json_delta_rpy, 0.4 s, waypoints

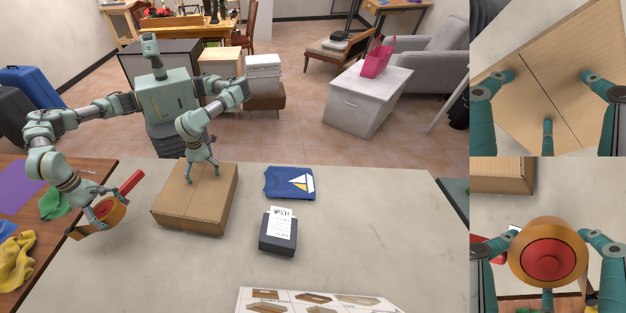R 615 -307 943, 13 20 -97, 51 -86 -11, 100, tips 0 -57 146, 51 29 147, -51 29 147. L 544 47 918, 0 0 -100, 53 85 0, 112, tips 0 64 146, 56 -32 146, -55 -32 146. Base. Camera 1132 22 1561, -68 20 -71, 34 94 -7

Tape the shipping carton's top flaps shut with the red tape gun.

{"right": {"position": {"x": 15.2, "y": 16.5, "z": 29.9}, "rotation": {"roll": 12.7, "pitch": -1.8, "yaw": -11.5}, "grip": 0.60, "thumb": {"thumb_x": 0.0, "thumb_y": 29.4, "thumb_z": -4.7}, "index": {"index_x": -36.9, "index_y": -22.7, "index_z": -8.0}, "middle": {"middle_x": 37.3, "middle_y": -24.6, "middle_z": -9.0}}, "left": {"position": {"x": -0.5, "y": 1.3, "z": -7.2}, "rotation": {"roll": 0.1, "pitch": -0.1, "yaw": -0.1}, "grip": 0.68, "thumb": {"thumb_x": 0.0, "thumb_y": -2.0, "thumb_z": 0.0}, "index": {"index_x": -3.0, "index_y": 1.0, "index_z": 1.0}, "middle": {"middle_x": 3.0, "middle_y": 1.0, "middle_z": 0.4}}, "base": {"forward": 0.0, "left": -0.1, "turn_left": 0.0}}
